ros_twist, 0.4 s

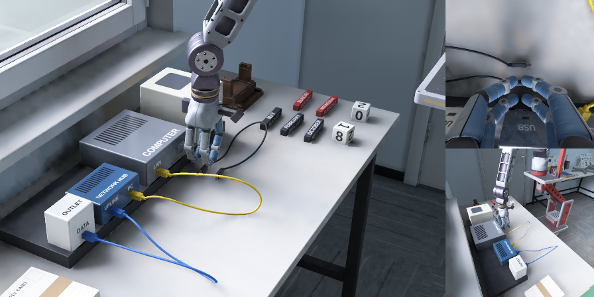R 725 319 785, 0 0 -100, -10 100 0, 5, tips 18 -10 146, 18 11 147, -18 10 146, -18 -10 146. Base. Camera 9 1567 1661, 41 -76 -51, -87 -48 2

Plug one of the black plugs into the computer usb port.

twist: {linear: {x: 0.000, y: 0.000, z: -0.041}, angular: {x: 0.00, y: 0.00, z: 0.00}}
gripper: {position: 0.005}
thumb: {thumb_x: 0.000, thumb_y: 0.000, thumb_z: 0.000}
index: {index_x: 0.000, index_y: 0.000, index_z: 0.000}
middle: {middle_x: 0.000, middle_y: 0.000, middle_z: 0.000}
ring: {ring_x: 0.000, ring_y: 0.000, ring_z: 0.000}
cmd_vel: {linear: {x: 0.000, y: 0.000}, angular: {z: 0.000}}
